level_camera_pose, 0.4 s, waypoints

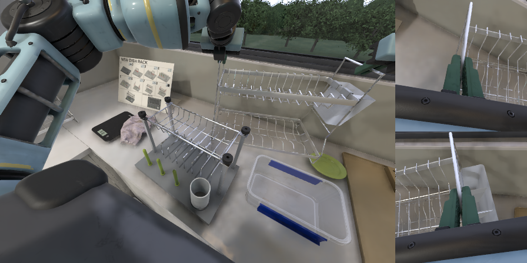R 494 134 412, 19 66 73, 97 0 -25, 5. L 87 133 518, 19 66 72, 97 0 -26, 5. Base. Head 26 43. Camera 1352, 0 68 73, 100 0 0
R623533353519566573597500475005 L522533380519566572597500474005 B500500500 E500500

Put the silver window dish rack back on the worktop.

R622533352519565573597500475000 L521533381519566573597500474000 E503500
